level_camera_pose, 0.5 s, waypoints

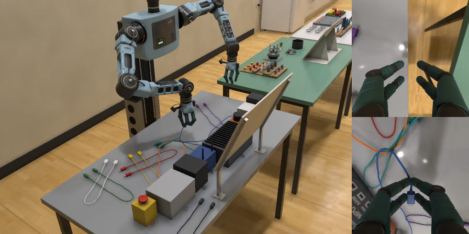R 6 957 1618, 0 100 0, -53 0 85, 0, tips 18 -5 131, 19 7 132, -19 15 130, -19 -12 130. L 307 930 2096, 0 100 0, 60 0 80, 24, tips 19 20 131, 19 -20 131, -19 -21 131, -19 21 131. Base. Camera 1051, -3 49 87, 100 6 0
R502739655500600500447500585000t500500500i500500500m500500500r500500500 L577732774500600500560500580024t500500500i500500500m500500500r500500500 B500500500

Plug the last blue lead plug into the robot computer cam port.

R525745658500600499547500588000t500530478i500457462m500459469r500540469 L577733774500600500560500580024t500501500m500499500
